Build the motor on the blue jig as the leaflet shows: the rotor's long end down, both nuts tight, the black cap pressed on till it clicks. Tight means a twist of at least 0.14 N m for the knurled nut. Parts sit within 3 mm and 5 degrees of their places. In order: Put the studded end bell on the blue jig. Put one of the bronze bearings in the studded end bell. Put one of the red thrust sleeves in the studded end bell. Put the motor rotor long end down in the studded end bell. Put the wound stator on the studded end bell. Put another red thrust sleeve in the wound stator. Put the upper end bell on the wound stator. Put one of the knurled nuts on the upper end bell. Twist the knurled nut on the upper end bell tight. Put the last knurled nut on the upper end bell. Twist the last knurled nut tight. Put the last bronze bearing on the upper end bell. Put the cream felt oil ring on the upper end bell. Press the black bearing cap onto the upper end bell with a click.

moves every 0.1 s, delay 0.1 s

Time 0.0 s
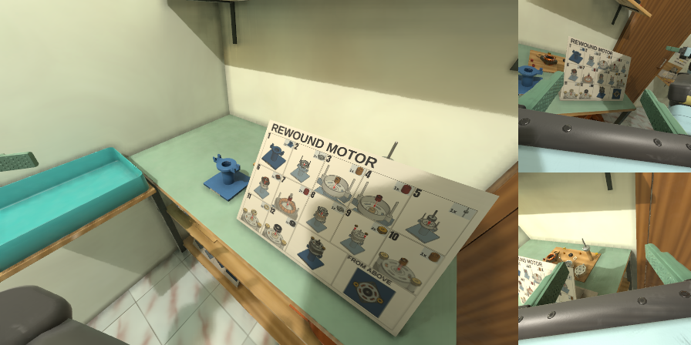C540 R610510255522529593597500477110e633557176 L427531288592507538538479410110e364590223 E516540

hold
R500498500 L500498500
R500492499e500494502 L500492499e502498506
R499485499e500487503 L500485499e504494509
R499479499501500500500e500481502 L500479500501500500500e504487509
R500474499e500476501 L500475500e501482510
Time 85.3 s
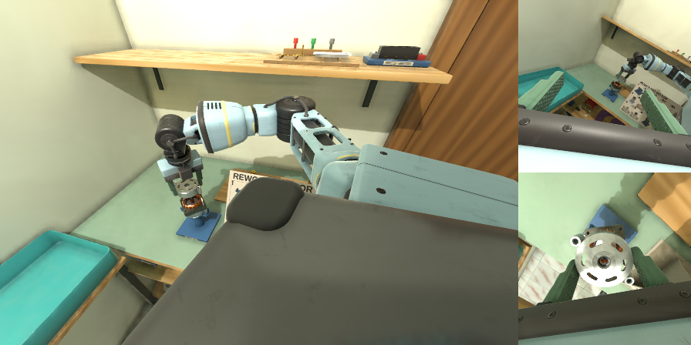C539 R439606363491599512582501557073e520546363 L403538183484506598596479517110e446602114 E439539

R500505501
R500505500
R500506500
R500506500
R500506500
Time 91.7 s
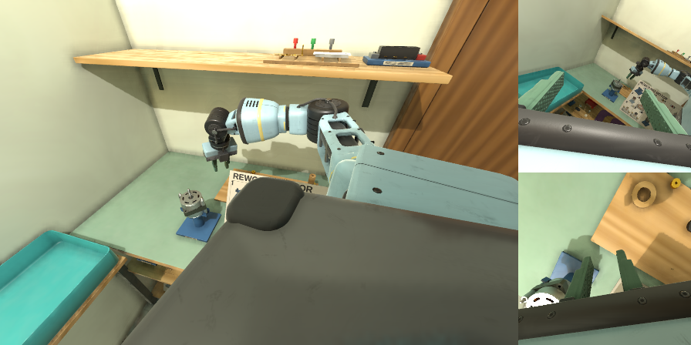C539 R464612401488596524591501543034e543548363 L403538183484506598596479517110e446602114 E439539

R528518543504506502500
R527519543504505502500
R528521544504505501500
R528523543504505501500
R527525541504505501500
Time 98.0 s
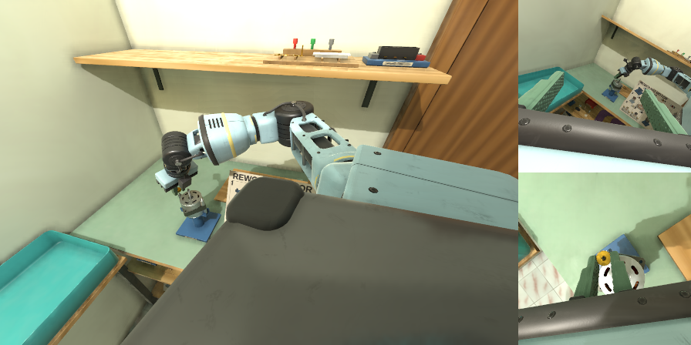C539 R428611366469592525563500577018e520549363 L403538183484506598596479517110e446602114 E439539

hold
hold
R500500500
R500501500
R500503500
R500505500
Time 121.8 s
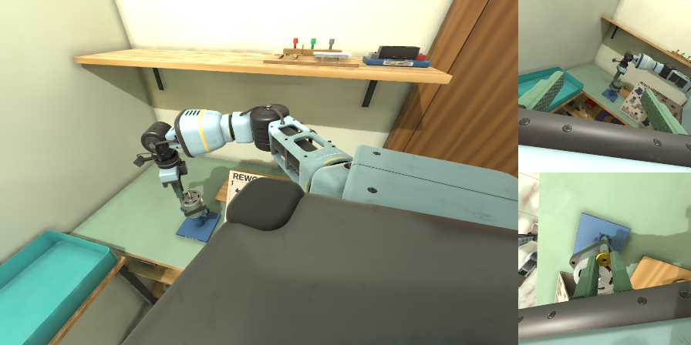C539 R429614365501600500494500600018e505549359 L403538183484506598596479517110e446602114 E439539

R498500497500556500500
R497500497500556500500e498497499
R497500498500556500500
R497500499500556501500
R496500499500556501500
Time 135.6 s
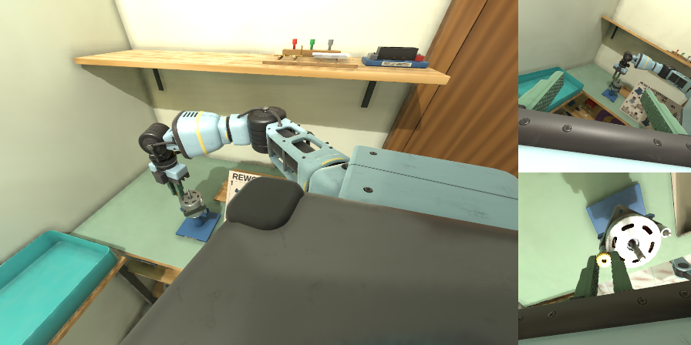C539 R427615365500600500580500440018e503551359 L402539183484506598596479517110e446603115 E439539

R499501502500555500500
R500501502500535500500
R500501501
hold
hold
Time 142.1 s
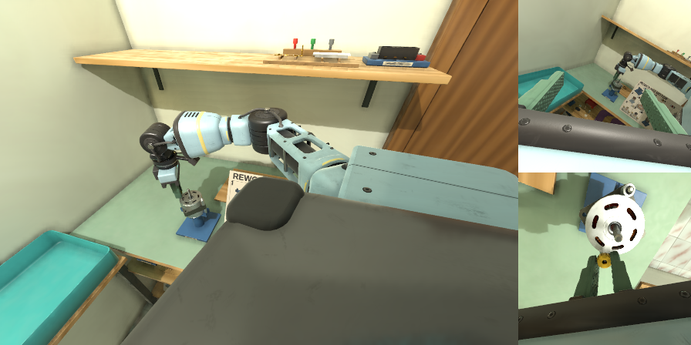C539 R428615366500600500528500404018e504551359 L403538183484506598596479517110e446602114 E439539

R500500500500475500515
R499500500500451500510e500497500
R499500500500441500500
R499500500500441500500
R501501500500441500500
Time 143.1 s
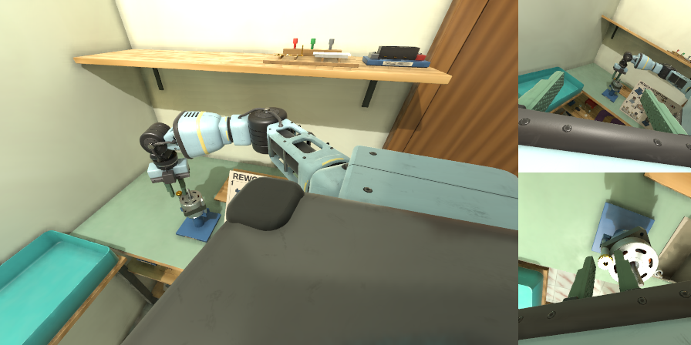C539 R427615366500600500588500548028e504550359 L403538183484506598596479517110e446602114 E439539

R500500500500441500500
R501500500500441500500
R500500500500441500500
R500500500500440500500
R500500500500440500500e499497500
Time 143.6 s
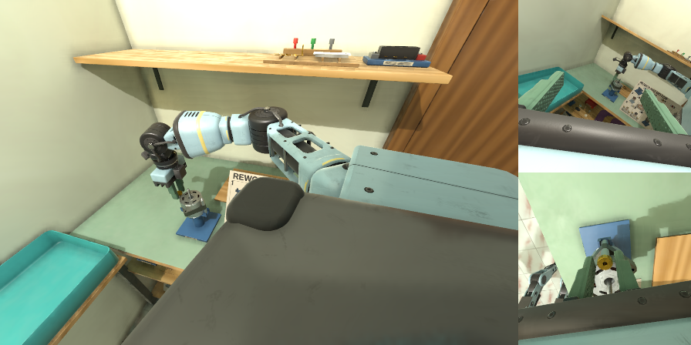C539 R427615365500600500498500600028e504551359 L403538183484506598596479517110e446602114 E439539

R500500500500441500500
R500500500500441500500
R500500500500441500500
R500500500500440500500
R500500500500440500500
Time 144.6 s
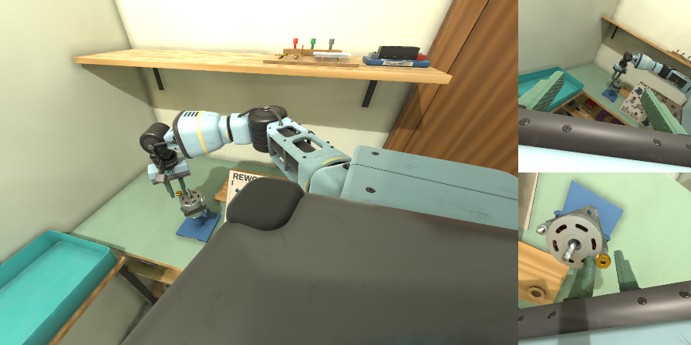C539 R427615365499600501421500438028e504550359 L403538183484506598596479517110e446602114 E439539

R500500500500445499500
R500500500500465500500
R500500500500487500500
hold
hold
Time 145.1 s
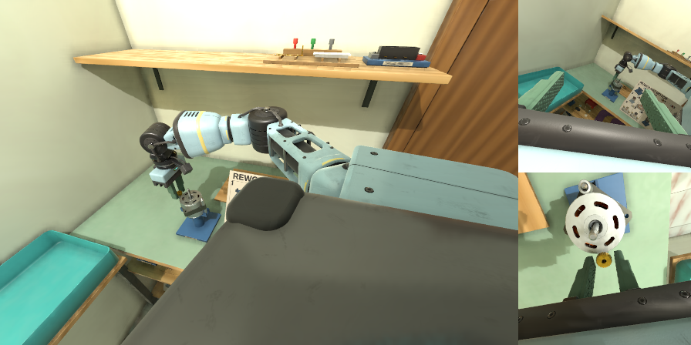C539 R428615365500600500474500403028e504550359 L403538183484506598596479517110e446602114 E439539

R500500501500525500481
R500500501500549500500
R500501501500559500500e500497500
R500501501500559500500
R500501501500560500500
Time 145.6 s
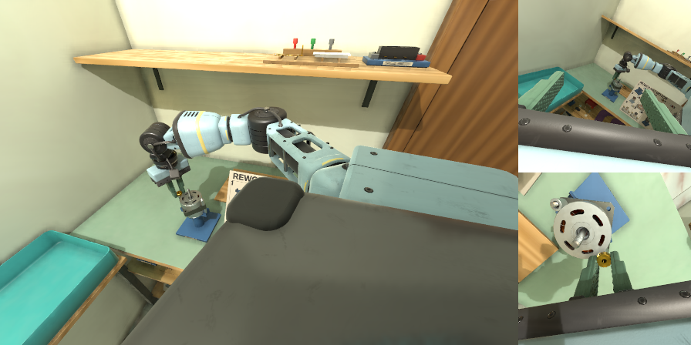C539 R428615366500600501419500442018e503550359 L403538183484506598596479517110e446602114 E439539

R500501501500559501500
R500501501500559501500
R500501501500559500500
R500501501500560500500
R500501501500560501500e502498500
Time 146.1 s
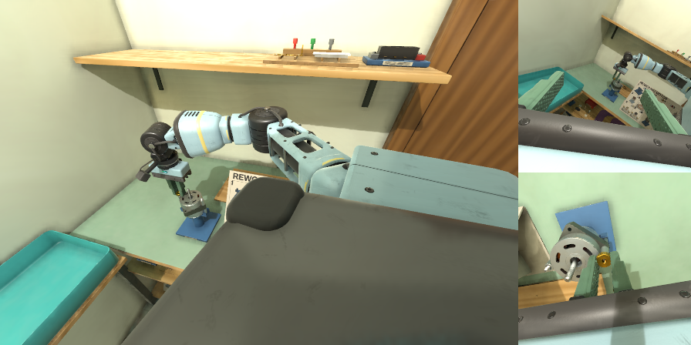C539 R428615366501600500411500545018e504551359 L403538183484506598596479517110e446602114 E439539

R500501501501560501500
R500501501500559500500
R500501501500559500500
R501501501500559500500
R500501501501560500500
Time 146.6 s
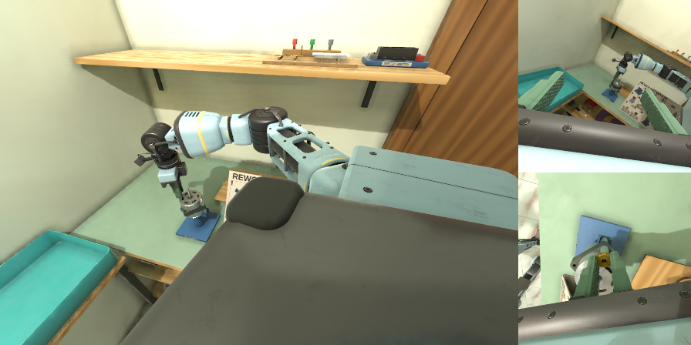C539 R428615366500600500501500600018e504551359 L403539183484506598596479517110e446603115 E439539

R500501501501560500500e500498501
R500501500500559500500
R500501500500559500500
R500501500500560500500
R500501500500558500500
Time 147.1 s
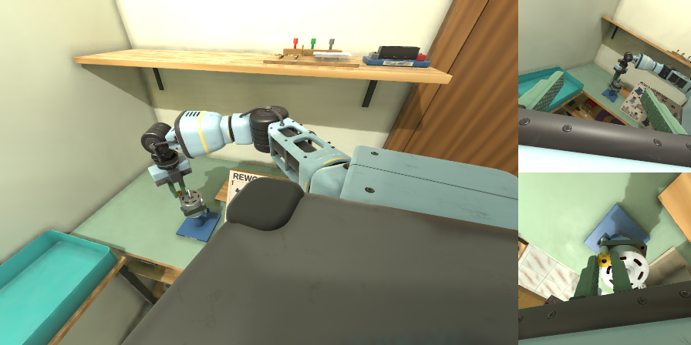C539 R428615365500600500589500545018e505550359 L403538183484506598596479517110e446602114 E439539

R500500500500497500500
hold
hold
hold
R500500500500500500500
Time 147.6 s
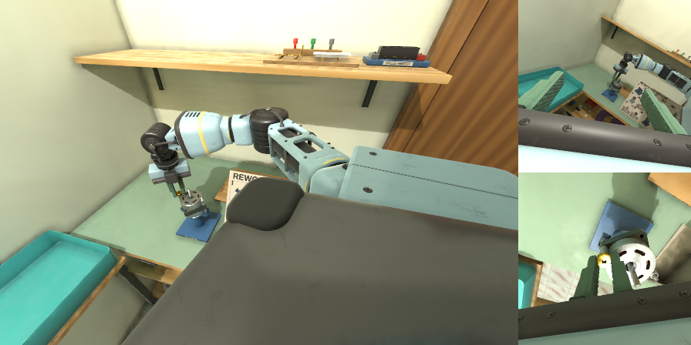C539 R428615365500600500593500537018e505551359 L403538183484506598596479517110e446602114 E439539

hold
R500500500500508500500
R500500500500519500500
R500500499500525500500
R500500499500527500500
R500500499500527500500
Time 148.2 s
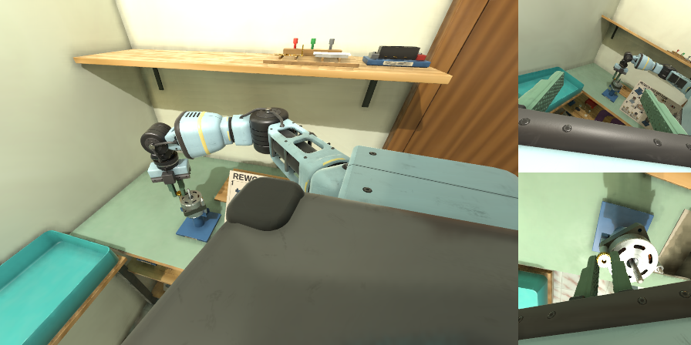C539 R428615365500600500599500511018e505551359 L403538183484506598596479517110e446602114 E439539

R500500499500527500500
R500500499500519500500
R500500500500509500500
hold
hold
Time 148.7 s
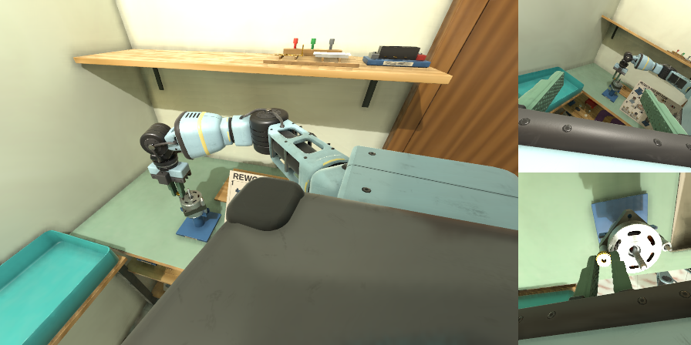C539 R428615365499600500598501479018e505551359 L403538183484506598596479517110e446602114 E439539

R500500500500511500500
R500500500500520500500e499497500
R501500500500515500500
R501500500
hold
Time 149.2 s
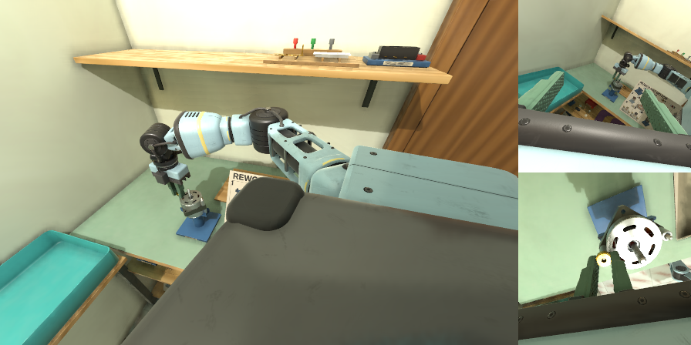C539 R428615365499600500592501461018e505551359 L403538183484506598596479517110e446602114 E439539

hold
R501500500500511500500
R501500501500520500500
R501500500500515499500
hold
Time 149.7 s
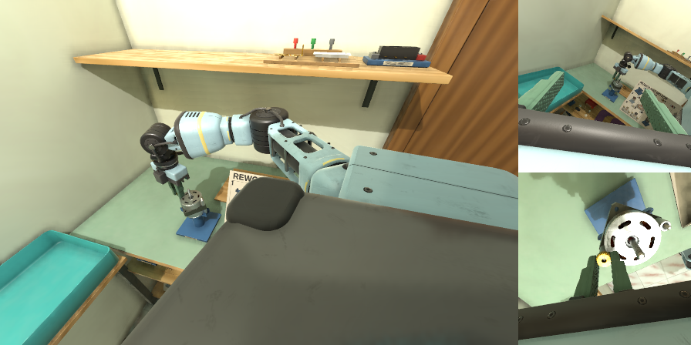C539 R428615365499600500583501444018e505551359 L403538183484506598596479517110e446602114 E439539

hold
R501500500499510500500
R501500500499519500500
R501500500500515500500
hold
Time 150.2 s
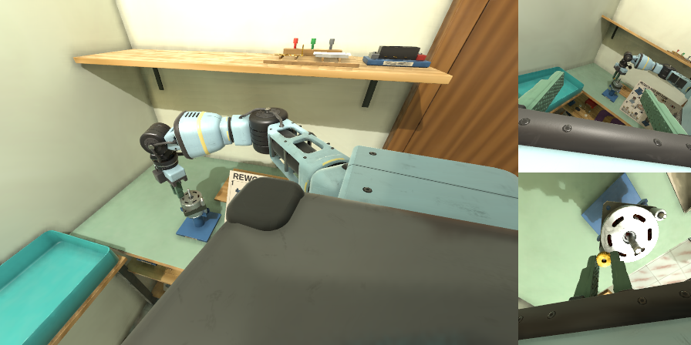C539 R428615365499600500571501430018e504551359 L403538183484506598596479517110e446602114 E439539

R501500499500502500500
hold
hold
R501500499500501499516
hold
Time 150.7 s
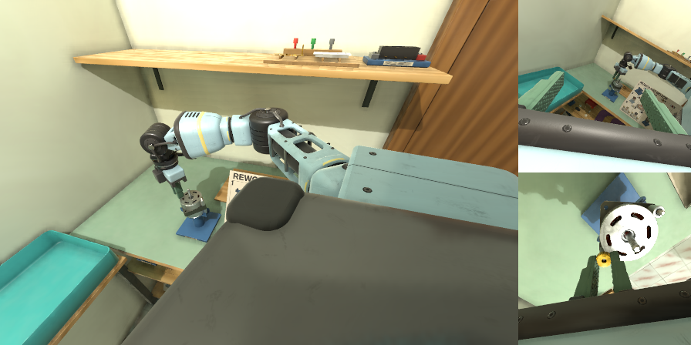C539 R428615365500600500570501429020e504551359 L403538183484506598596479517110e446602114 E439539

R501500499499500500500
R500500500
hold
hold
R500497500
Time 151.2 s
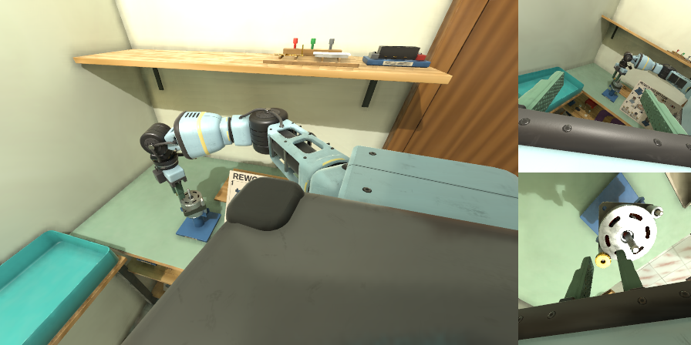C539 R428615365500600500570500429034e504551359 L403538183484506598596479517110e446602114 E439539

R500486500
R500475502501499500500
R502472508501496499500
R506477517502492498500
R514486532503489498500
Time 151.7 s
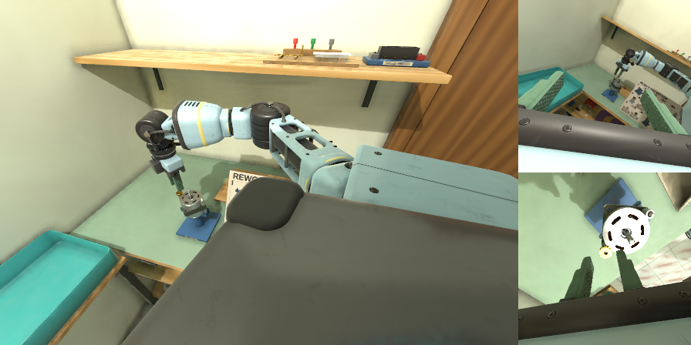C539 R429604369501600501574500433034e505547359 L403538183484506598596479517110e446602114 E439539

R523495544504487497500
R530500548504486497500
R533502546504485497500
R537502543504485498500e526496506
R540502540505484498500
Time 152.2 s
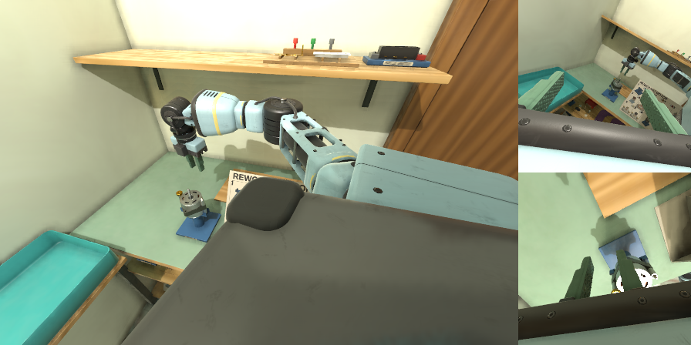C539 R445604392504600509589500455034e515546362 L403538183484506598596479517110e446602114 E439539

R541502537506483498500
R543505534506483498500
R545505533506483498500
R546505530505482499500
R547505527505482499500
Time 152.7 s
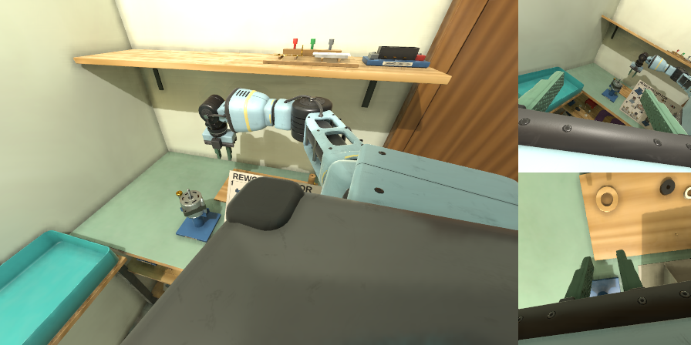C539 R468606411502598520599500486034e535546364 L403538183484506598596479517110e446603114 E439539

R549504525506482500500
R549505522506482500500
R550506520506482500500
R550508518506482501500
R550509516506483502500
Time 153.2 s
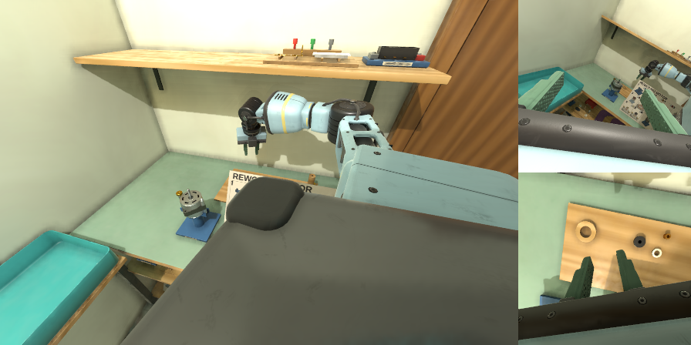C539 R495609422494595530598500520034e560547359 L403538183484506598596479517110e446603114 E439539

R551509512506483502500
R552509509505483502500
R551510506505484502500e538501479
R551511504505484502500e535504478
R551513501504484502500e531503478
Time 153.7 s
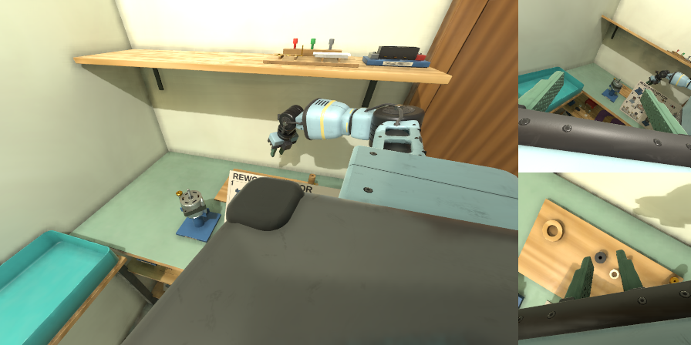C539 R523614427480591536587500549034e581547348 L403538183484506598596479517110e446602114 E439539

R552513500504485503500
R551517496504486503500
R549517494504486503500
R547521491503487503500e519514479
R545524489503488503500e517520479
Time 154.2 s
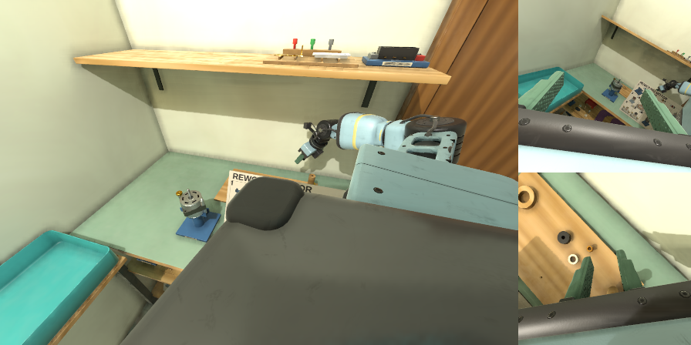C539 R549623424466587535572500569034e594550337 L403538183484506598596479517110e446602114 E439539

R540528487502489502500e513523481
R532530487502490502500
R520530490502491502500
R511526493501493501500
R503515497
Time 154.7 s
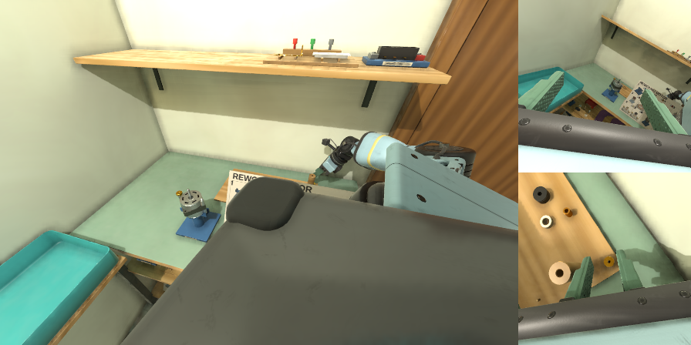C539 R564638418457585531559501581034e597562331 L403538183484506598596479517110e446602114 E439539

hold
R500500500
hold
R500502500
R500509501501500500500
R500517501
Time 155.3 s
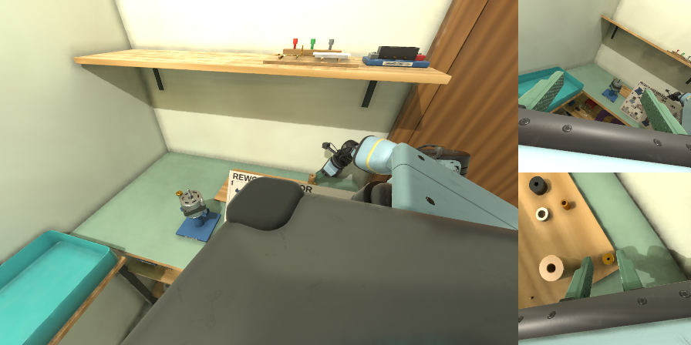C539 R564640418457585531559500581034e596563331 L403538183484506598596479517110e446602114 E439539

R500522500
R500522500
R500517500
R500512500
R500507500
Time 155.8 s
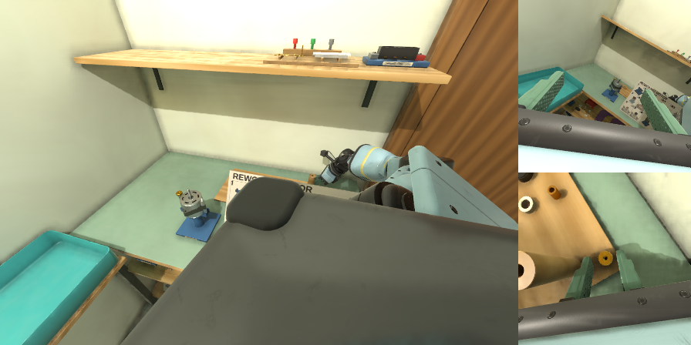C539 R564651418457584531559500581034e593569333 L403538183484506598596479517110e446602114 E439539

hold
hold
hold
R500500500500500500475
hold
hold
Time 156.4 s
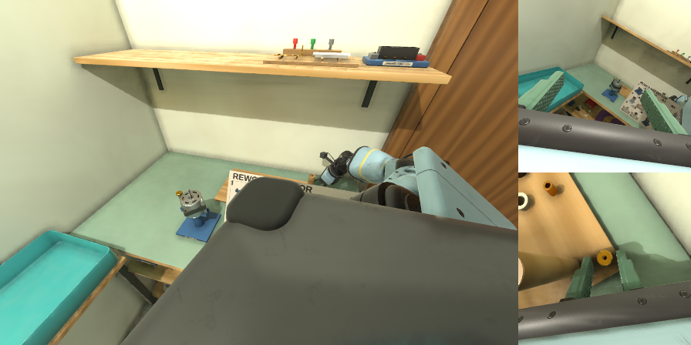C539 R564652418457584532559500581020e592570333 L403538183484506598596479517110e446602114 E439539

hold
R501493500
R500480500
R497468501500501500500e510481496
R491460503500503500500e510477496
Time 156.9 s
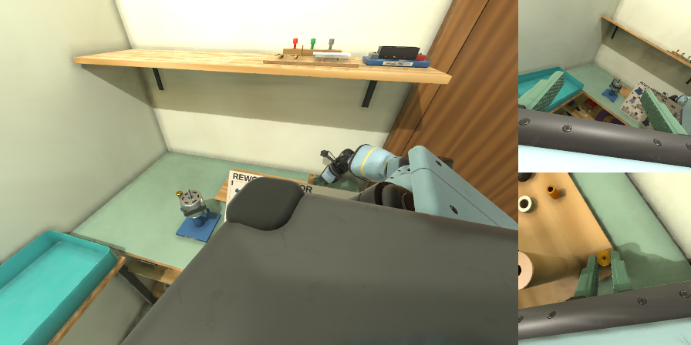C539 R564646418457585532559500581018e595565332 L403538183484506598596479517110e446602114 E439539

R482458505500504500500e507475499
R472459507500505500500
R463461507500506501500
R458466505500507500500
R455469502500507500500e493482510
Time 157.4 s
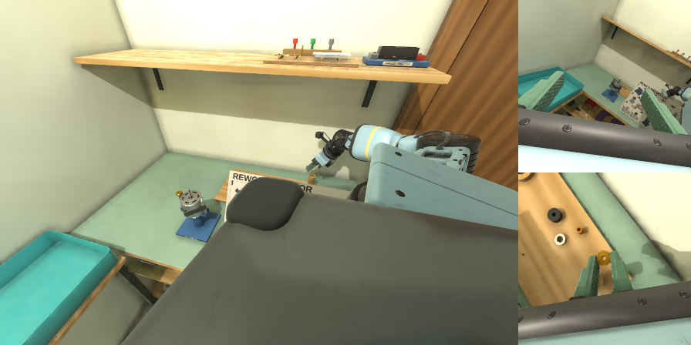C539 R551624421460584536566500575018e596550334 L403538183484506598596479517110e446602114 E439539

R453472499500507501500e492487510
R453474497500508501500e491489510
R453476494500509500500e489491512
R451478491499510500500e487495513
R451479490500510501500
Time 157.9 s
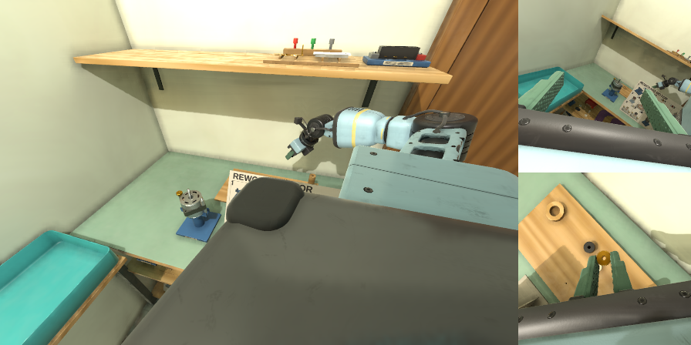C539 R525610420466584541576500565018e591545340 L403538183484506598596479517110e446602114 E439539

R452482487500510500500
R452482485500510500500
R452483481500510500500
R454484479500511500500
R455484476500511500500
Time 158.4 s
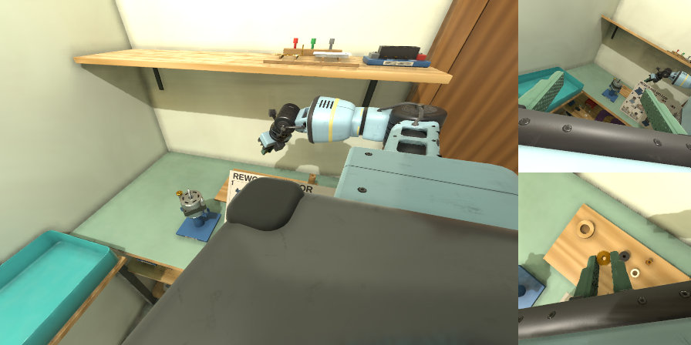C539 R500600412474584547587499549018e579545349 L403538183484506598596479517110e446602114 E439539

R455486474500511501500
R455488472500510501500
R456489469499510500500
R458490467499510500500
R460492465500510500500e453500515
